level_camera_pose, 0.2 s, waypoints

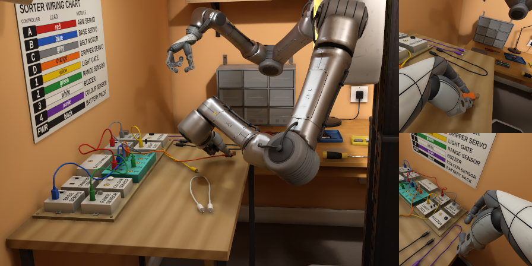R -79 303 1829, 6 94 -34, -98 0 -18, 10, tips 17 32 122, 18 70 123, 7 47 80, -11 43 71. L 67 512 1494, 64 71 30, 42 0 -91, 0, tips 17 -40 133, 17 -65 135, 7 -48 74, -11 -43 65. Base. Camera 545, -1 28 96, 100 4 0
R480576707506594466402500482010t500500500i500500500m500500500r500500500 L517628624564571530542500409000t500500500i500500500m500500500r500500500 B500500500

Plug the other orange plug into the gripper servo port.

Ri500500499 L517623624564571529541500409000t505461478i509541475m500500497r500499498
